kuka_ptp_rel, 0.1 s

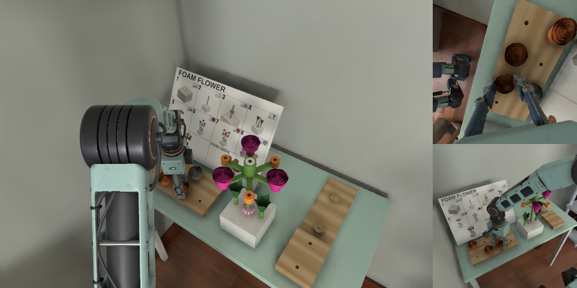R joints -32 36 5 99 -4 45 93, 445 297 51, 0 0 -100, 82 57 0, 47. Torso joints 230. Base. Camera 84 -157 842, 53 43 -73, 58 -81 -6

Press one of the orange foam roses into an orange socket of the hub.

PTP_REL {A1 -0.46, A2 -1.26, A3 -0.23, A4 0.38, A5 -0.21, A6 0.53, A7 0.45}
GRIP(36.9)
